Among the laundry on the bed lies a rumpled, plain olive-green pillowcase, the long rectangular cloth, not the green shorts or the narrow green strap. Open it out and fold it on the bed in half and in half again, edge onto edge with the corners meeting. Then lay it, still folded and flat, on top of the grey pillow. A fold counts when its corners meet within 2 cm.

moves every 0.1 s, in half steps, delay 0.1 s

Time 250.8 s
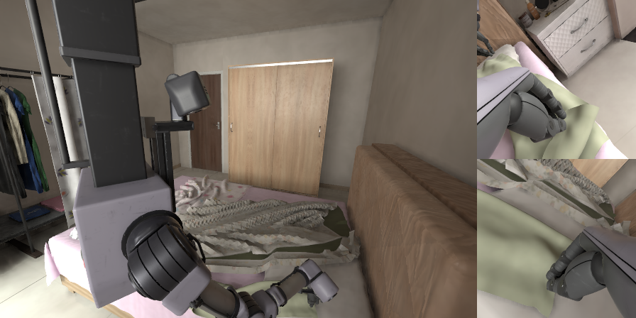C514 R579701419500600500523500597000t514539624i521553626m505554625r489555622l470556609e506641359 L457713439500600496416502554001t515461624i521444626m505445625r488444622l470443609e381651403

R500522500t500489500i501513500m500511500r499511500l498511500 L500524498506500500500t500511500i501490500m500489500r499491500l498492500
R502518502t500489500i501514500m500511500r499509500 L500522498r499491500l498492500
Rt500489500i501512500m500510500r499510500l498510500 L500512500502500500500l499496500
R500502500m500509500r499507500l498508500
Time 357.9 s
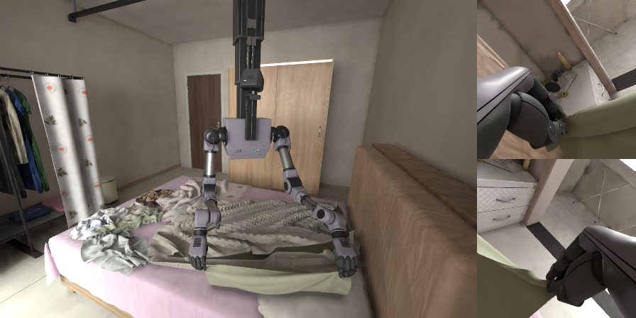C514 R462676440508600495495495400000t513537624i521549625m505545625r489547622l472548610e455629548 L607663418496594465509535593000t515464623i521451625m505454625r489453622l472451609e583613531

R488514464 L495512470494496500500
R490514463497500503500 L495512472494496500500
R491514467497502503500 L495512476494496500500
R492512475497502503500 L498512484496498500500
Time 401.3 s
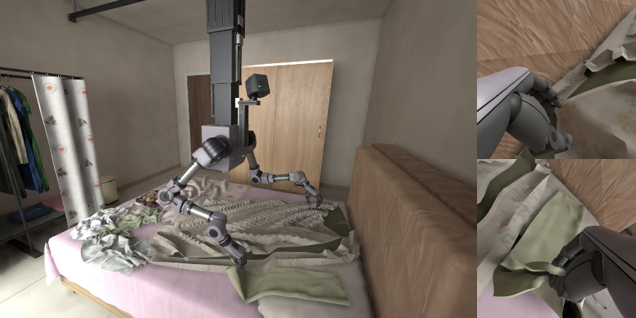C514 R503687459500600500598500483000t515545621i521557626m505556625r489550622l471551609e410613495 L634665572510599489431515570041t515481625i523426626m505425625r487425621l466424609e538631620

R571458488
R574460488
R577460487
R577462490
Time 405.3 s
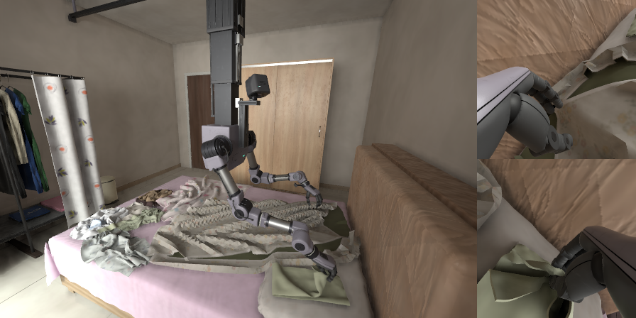C514 R606690445515599497597485484000t515545621i521557626m505556625r489550622l471551609e507629488 L634665571510599489431515570041t515481625i523426626m505425625r487425621l466424609e538631620

hold
hold
hold
hold
R503500499502500511500
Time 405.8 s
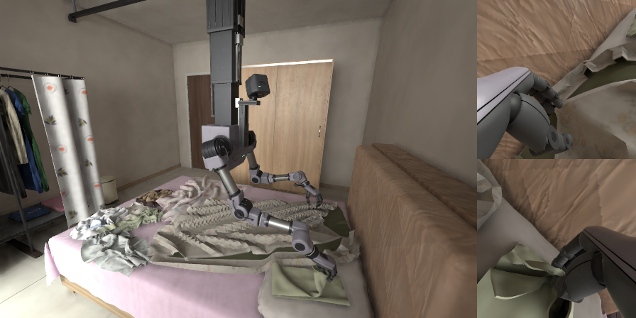C514 R606690445515599497597485484000t515545621i521557626m505556625r489550622l471551609e507629488 L634665571510599489431515570041t515481625i523426626m505425625r487425621l466424609e538631620

R503500499504500524500
R506498499505500529500
R506500499505500529500
R506500499505498529500
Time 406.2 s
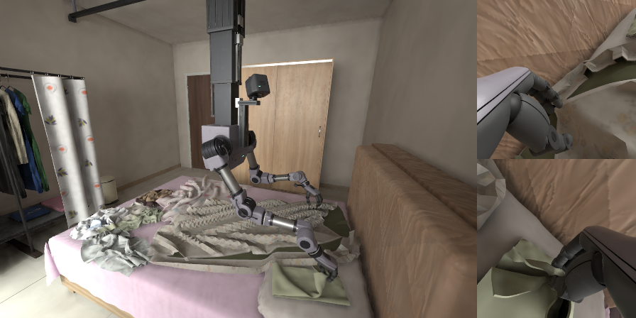C514 R606690445498600501599502483000t515545621i521557625m505556625r489550622l471551609e515624485 L634665571510599489431515570041t515481625i523426626m505425625r487425621l466424609e538631620

R504500500505498529500
R504500500503500528500
R504500500503500525500
R503498499502500515500
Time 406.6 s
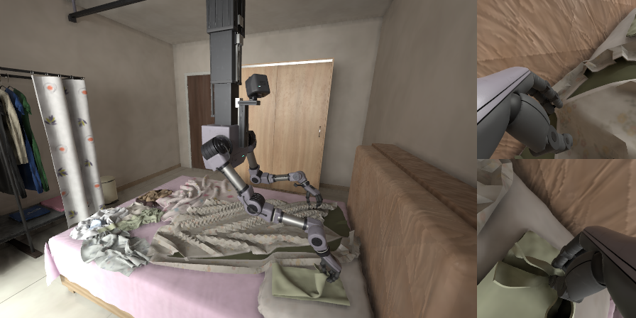C514 R606691445478597504596523484000t515545621i521557625m505556625r489550622l471551609e526615481 L634665571510599489431515570041t515481625i523426626m505425625r487425621l466424609e538631620

R500498500500500507500
hold
hold
hold
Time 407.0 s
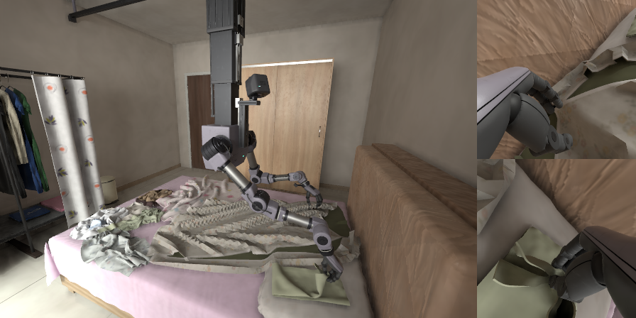C514 R606690445472596504595528484000t515545621i521557625m505556625r489550622l471551609e528614481 L634665571510599489431515570041t515481625i523426626m505425625r487425621l466424609e538631620

hold
hold
B501500500
B502501500
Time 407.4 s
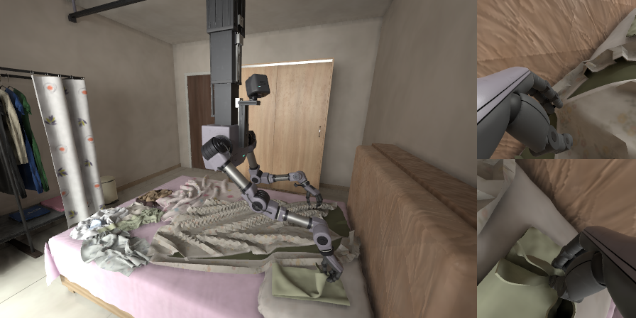C514 R606690445472596504595528484000t515545621i521557625m505556625r489550622l471551609e528614481 L634665571510599489431515570041t515481625i523426626m505425625r487425621l466424609e538631620

B502501500
B503501500
B503501500
B503501500
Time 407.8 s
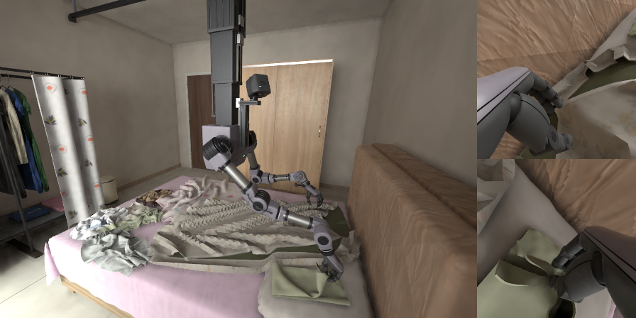C514 R607690445472596504595528484000t515545621i521557625m505556625r489550622l471551609e529614481 L635665572510599489431515570041t515481625i523426626m505425625r487425621l466424609e539631620

B504502500
B505502500
B505502500
B504502500
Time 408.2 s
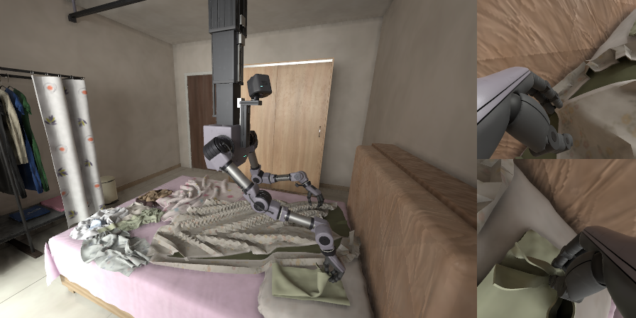C514 R608690445472596504595528484000t515545621i521557625m505556625r489550622l471551609e531614481 L637665571510599489431515570041t515481625i523426626m505425625r487425621l466424609e540631620

B505502500
B505502500
B505502500
B505502500
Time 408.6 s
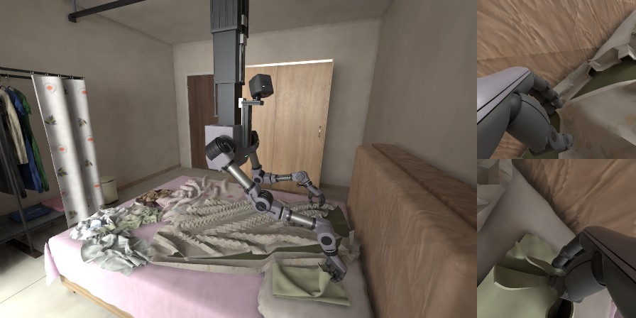C514 R611690445472596504595528484000t515545621i521557625m505556625r489550622l471551609e533614480 L639665571510599489431515570041t515481625i523426626m505425625r487425621l466424609e543631620

B505501500
B504501500
B504502500
R500500500 B504502500
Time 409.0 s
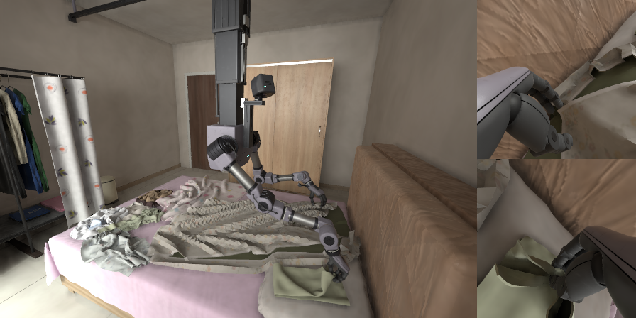C514 R613690445472596504595528484000t515545621i521557625m505556625r489550622l471551609e535614480 L642665571510599489431515570041t515481625i523426626m505425625r487425621l466424609e545631619

B504501500
B503501500
B503501500
hold
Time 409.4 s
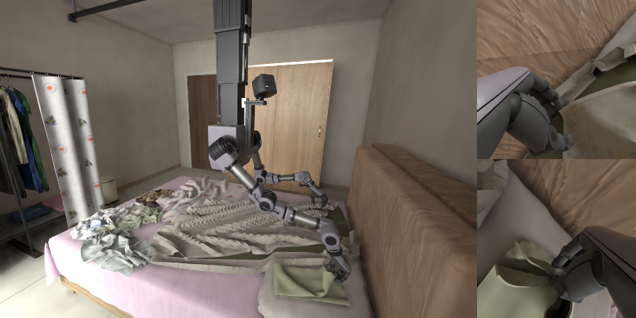C514 R615690444472596504595528484000t515545621i521557625m505556625r489550622l471551609e537614480 L643665571510599489431515570041t515481625i523426626m505425625r487425621l466424609e546631619

B502501500
hold
hold
hold
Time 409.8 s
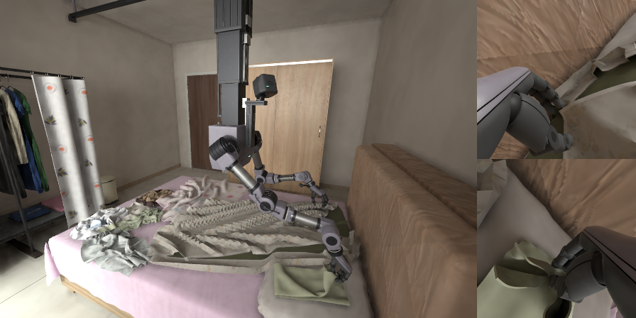C514 R616690444472596504595528484000t515545621i521557625m505556625r489550622l471551609e538614480 L644665571510599489431515570041t515481625i523426626m505425625r487425621l466424609e547631619

hold
hold
R500502500 L500502500
R500514500e500514500 L500514500e500514500
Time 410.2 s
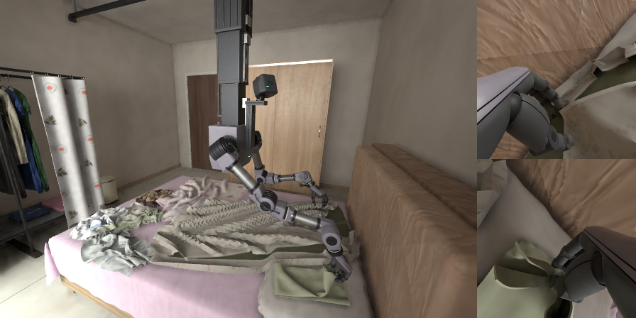C514 R615690444472596504595528484000t515545621i521557625m505556625r489550622l471551609e538614480 L644665571510599489431515570041t515481625i523426626m505425625r487425621l466424609e547631619

R500530500e500532500 L500530500e500530500
R500542500e500542500 L500542500e500542500
R500540500e500544500 L500540500e502542501
R500532500e499536502 L500532500e502534501
